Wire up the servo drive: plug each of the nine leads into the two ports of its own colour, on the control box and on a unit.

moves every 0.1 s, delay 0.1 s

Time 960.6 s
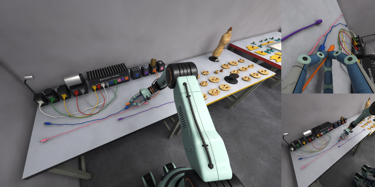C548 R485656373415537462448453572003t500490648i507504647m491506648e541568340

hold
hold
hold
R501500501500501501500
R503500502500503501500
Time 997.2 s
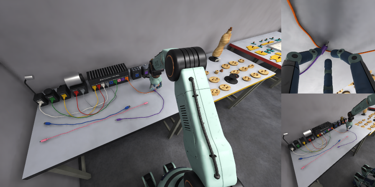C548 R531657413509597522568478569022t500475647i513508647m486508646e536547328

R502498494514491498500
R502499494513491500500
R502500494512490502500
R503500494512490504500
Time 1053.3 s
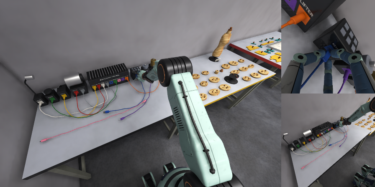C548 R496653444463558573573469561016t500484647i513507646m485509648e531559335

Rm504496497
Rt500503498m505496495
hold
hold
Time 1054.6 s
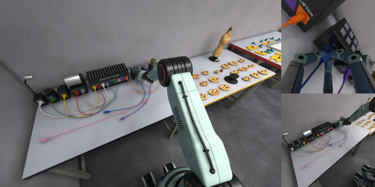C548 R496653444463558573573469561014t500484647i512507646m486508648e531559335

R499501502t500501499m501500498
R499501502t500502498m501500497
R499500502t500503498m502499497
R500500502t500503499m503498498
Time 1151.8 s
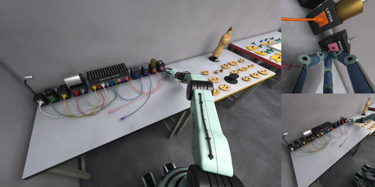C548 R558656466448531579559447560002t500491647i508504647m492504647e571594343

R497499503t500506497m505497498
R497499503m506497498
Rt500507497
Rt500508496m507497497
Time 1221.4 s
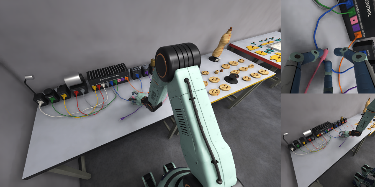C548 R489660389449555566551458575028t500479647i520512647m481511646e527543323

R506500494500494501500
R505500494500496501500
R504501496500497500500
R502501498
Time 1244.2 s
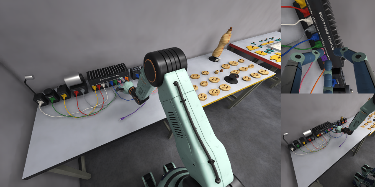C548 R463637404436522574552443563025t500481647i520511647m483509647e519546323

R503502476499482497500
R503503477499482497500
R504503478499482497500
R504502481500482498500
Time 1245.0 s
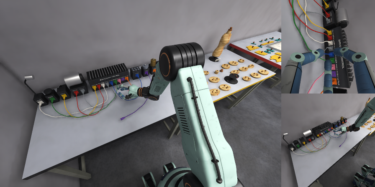C548 R466639385410530533509440580025t500481647i520511647m483509647e530543324

R503503483501483495500
R502503483501483495500
R502504482500483495500
R502505481500483494500
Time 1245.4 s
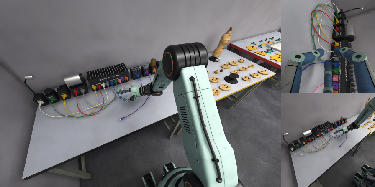C548 R467640376407536510485440578025t500481647i520511647m483509647e533543325

R503506479500484494500
R503505476499484494500
R503505472498484493500
R503508466496485493500
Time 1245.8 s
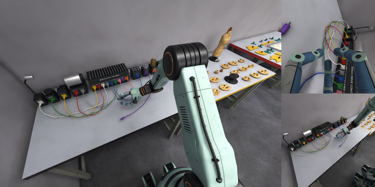C548 R468643365412545487461443572025t500481647i520511647m483509647e533543325

R503513462495486494500
R502518462494486494500
R501521468494487494500
R500523480496488494500
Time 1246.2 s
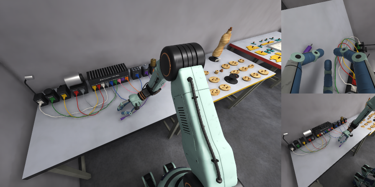C548 R470649349421551466441452565025t500481647i520511647m483509647e531543325

R500522492498491496500
R500517498499494497500
R499510500499497498500
hold
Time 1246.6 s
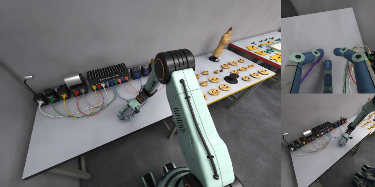C548 R474661344428554456432458560025t500481647i520511647m483509647e531553326

R500501500
hold
hold
R500502501501499500500
R500505501501498501500
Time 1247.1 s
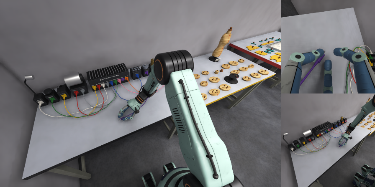C548 R470658345429554455431458559025t500481647i520511647m483509647e527551329

R500507500
R500507500
R500506500
R500504500
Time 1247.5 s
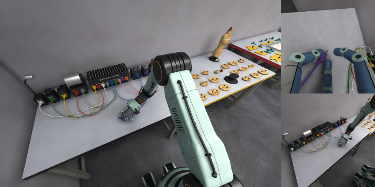C548 R470661345429554454430457558025t500481647i520511647m483509647e526553330

R500502500
R500502500
hold
hold
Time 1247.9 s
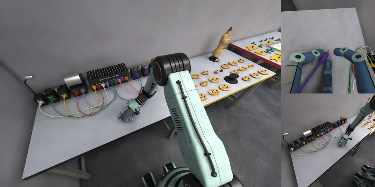C548 R470662345429554454430457558025t500481647i520511647m483509647e526554331

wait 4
Rt500506500m505497500
hold
hold
hold
Rt500502500m503499499
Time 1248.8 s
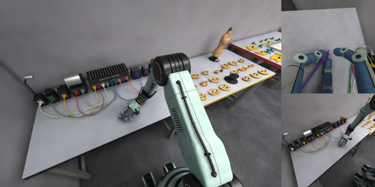C548 R470662345429554454430457558019t500486647i520511647m487507647e526554331

Rm503498498
Rt500503499m504498497
Rm504497497
Rt500503498m503496497
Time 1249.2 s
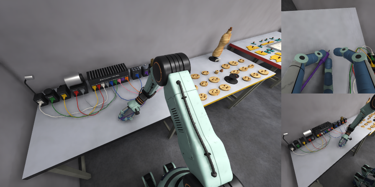C548 R470662345429554454430457558018t500486647i520511647m489507647e526554331

Rm502495498
hold
hold
R501499500
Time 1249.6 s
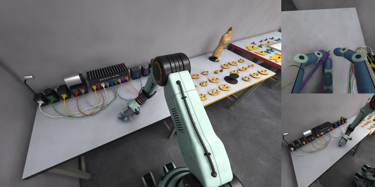C548 R470662345429554454430457558017t500486647i520511647m489507646e526554331

R501498501
R500497500
R499496500
R499495500
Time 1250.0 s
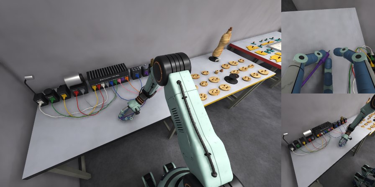C548 R470662346429554455430457558017t500486647i520511647m489507646e526554330

R500495500
hold
hold
hold
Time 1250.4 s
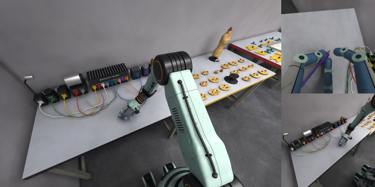C548 R470660345429554455430457558017t500486647i520511647m489507646e527552330

R500500500500501500500
R500499501500503500500
R500499504500505499500
R500499506500507499500
R501499507500509500500
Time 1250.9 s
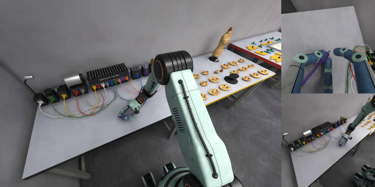C548 R470660346428554457433458561017t500486647i520511647m489507646e527551329

R501499508500510500500
R501500509500511500500
R501500509500512500500
R502500509500512499500
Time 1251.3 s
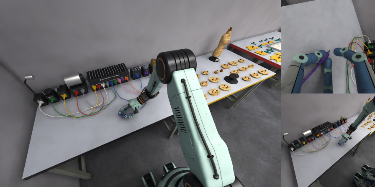C548 R470659350422554469442458570017t500486647i520511647m489506646e529549329

R503500509500511500500
R503500509500511500500
R503500509500512500500
R503500508500512500500
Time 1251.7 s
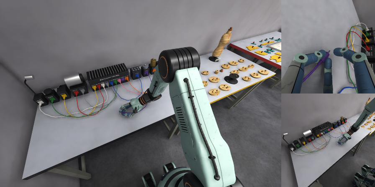C548 R471659355418555483455458579017t500486647i520511647m489506646e530547328

R503500509500511500500
R503500510500511500500
R503500510501511500500
R504500509501511500500
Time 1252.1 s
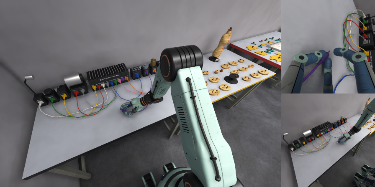C548 R472660359416555497470459586017t500486646i520511647m489506646e531546327

R504500509500512500500
R503500509500512500500
R502501509500511500500
R502501510500511500500
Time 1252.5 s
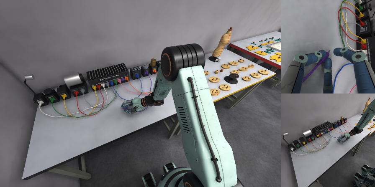C548 R474660364417555512485458590017t500486646i520511647m489506646e531544326

R503500510500511500500
R503499510500512500500
R503498511500512500500
R504499511500511500500
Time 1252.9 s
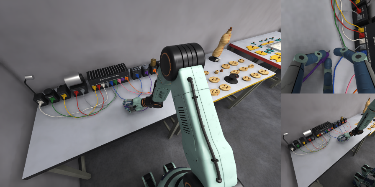C548 R475660369420555526501458591017t500486646i520511647m489506646e531543325

R504499511501511500500
R504499511501512499500
R504500511500512499500
R504500511500512500500
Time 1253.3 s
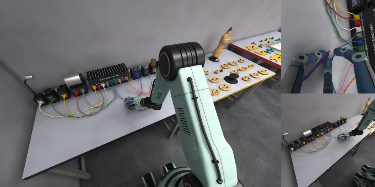C548 R477659374426555539516458589017t500486646i520511647m489506646e529542324

R505499512500511500500
R506499513500511500500
R506500513500512500500
R506500513500512500500
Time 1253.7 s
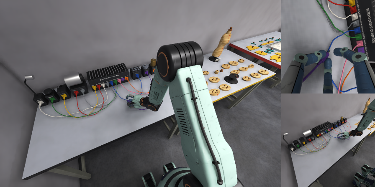C548 R480659380434555551531458585017t500486646i520511647m489506646e528542323

R506500513501512500500
R505500513501511500500
R505501512500510500500
R505501511500509500500
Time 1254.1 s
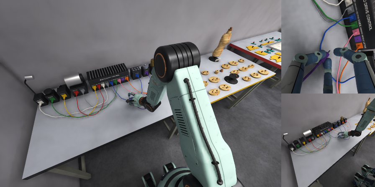C548 R482659386443554562545458578017t500486646i520511647m489506646e526542322

R503501508500507500500
R501501505500504500500
R501500503500503499500
hold
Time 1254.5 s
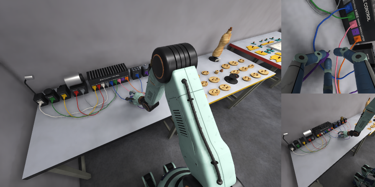C548 R484660390450555567553458574017t500486646i520511647m489506646e524543322

hold
hold
R500502500
R499503501
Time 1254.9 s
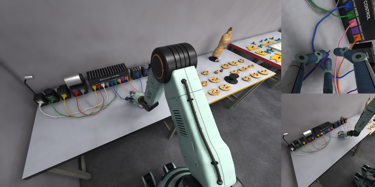C548 R484659390451555568554458573017t500486646i520511647m489506646e524542322

R499504501
R500504501
R500504501
hold
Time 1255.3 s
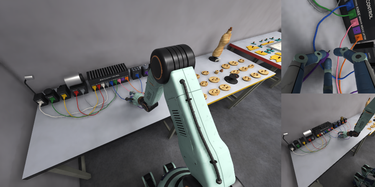C548 R484661390451555568554458573017t500486646i520511647m489506646e523544323

R500501500
R500501500
hold
hold
